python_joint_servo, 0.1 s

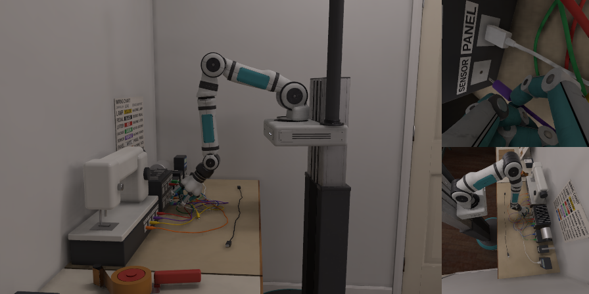R joints -1 63 121 8 -42 -143, 555 -15 42, 61 -9 -79, -55 67 -50, 23, tips 0 24 113, 7 -4 133, -15 -19 81, -6 7 133, -27 -9 147. Torso joints 814. Base. Camera 384 1657 561, -1 -99 -15, -100 1 0
arm.servo_j([-0.015, 1.095, 2.119, 0.141, -0.734, -2.499])
arm.gripper.move(0.023)
arm.move_thumb(0.000, 0.024, 0.113)
arm.move_index(0.007, -0.004, 0.133)
arm.move_middle(-0.015, -0.019, 0.081)
arm.move_ring(-0.006, 0.007, 0.133)
arm.move_little(-0.027, -0.009, 0.147)
torso.move(0.814)
base.move(0.000, 0.000, 0.000)

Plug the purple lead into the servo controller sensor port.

arm.servo_j([-0.011, 1.095, 2.119, 0.137, -0.734, -2.499])
arm.gripper.move(0.019)
arm.move_thumb(0.000, 0.028, 0.107)
arm.move_index(0.001, 0.000, 0.128)
arm.move_middle(-0.012, -0.017, 0.093)
arm.move_ring(0.000, 0.002, 0.127)
arm.move_little(-0.028, -0.009, 0.147)
